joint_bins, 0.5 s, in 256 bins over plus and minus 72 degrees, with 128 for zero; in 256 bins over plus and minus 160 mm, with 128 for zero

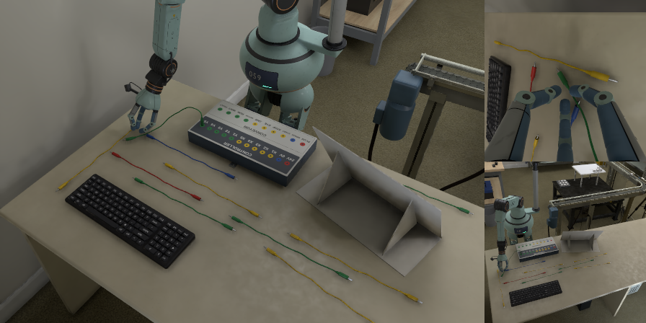R joints 29 54 110 157 24 12, 509 -263 44, 54 -16 -82, -79 23 -57, 16, tips 0 -16 147, 14 8 147, -15 8 147. Torso joints 311. Base. Camera 1336 759 1147, -58 -39 -71, -56 83 0

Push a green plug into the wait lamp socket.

126 137 117 134 126 127 30 128 128 128 128 128 128 128 128 128 128 128 128 128
